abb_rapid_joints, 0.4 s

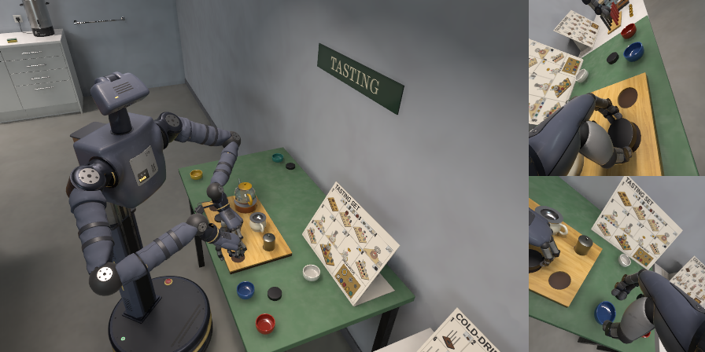R joints 56 40 -69 113 48 -64 30, 502 -67 174, 0 0 -100, 77 64 0, 44, tips 15 17 124, 24 76 125, 6 76 125, -10 40 66, -21 39 59. L joints 49 50 -93 124 12 -62 72, 402 123 56, 0 0 -100, -94 35 0, 48, tips 15 -14 125, 24 -76 126, 6 -77 126, -10 -43 55, -22 -41 51. Torso joints 781. Base. Camera 994 -901 1186, -32 76 -56, 92 39 0
T_ROB_R: MoveAbsJ [55.9,39.8,-69.4,112.9,48.0,-64.3,29.7], vmax, fine, tool0;
T_ROB_R: g_MoveTo 44.0;
T_ROB_R: Set_thumb [15.2,17.2,124.4];
T_ROB_R: Set_index [23.8,76.1,125.5];
T_ROB_R: Set_middle [6.3,76.3,124.9];
T_ROB_R: Set_ring [-9.6,39.9,65.8];
T_ROB_R: Set_little [-21.4,39.0,59.3];
T_ROB_L: MoveAbsJ [48.8,50.2,-93.0,124.0,12.2,-61.6,71.7], vmax, fine, tool0;
T_ROB_L: g_MoveTo 48.2;
T_ROB_L: Set_thumb [15.4,-13.6,124.6];
T_ROB_L: Set_index [23.8,-76.5,125.5];
T_ROB_L: Set_middle [5.9,-77.2,125.6];
T_ROB_L: Set_ring [-10.1,-43.3,55.5];
T_ROB_L: Set_little [-21.8,-41.3,50.7];
Set_torso [781.0];
Set_base [0.0,0.0,0.0];

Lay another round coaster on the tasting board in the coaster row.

T_ROB_R: Set_thumb [15.3,17.3,124.4];
T_ROB_R: Set_index [23.7,75.9,125.5];
T_ROB_R: Set_middle [6.3,76.4,124.9];
T_ROB_R: Set_ring [-9.7,40.0,65.7];
T_ROB_R: Set_little [-21.3,39.0,59.3];
T_ROB_L: MoveAbsJ [48.1,49.9,-93.1,123.2,11.5,-60.9,71.8], vmax, fine, tool0;
T_ROB_L: g_MoveTo 33.5;
T_ROB_L: Set_thumb [16.2,-33.9,121.6];
T_ROB_L: Set_index [22.8,-68.4,124.5];
T_ROB_L: Set_middle [5.9,-66.3,123.3];
T_ROB_L: Set_ring [-10.2,-43.6,55.2];
T_ROB_L: Set_little [-21.4,-41.3,50.7];
Set_base [-0.2,0.0,0.0];
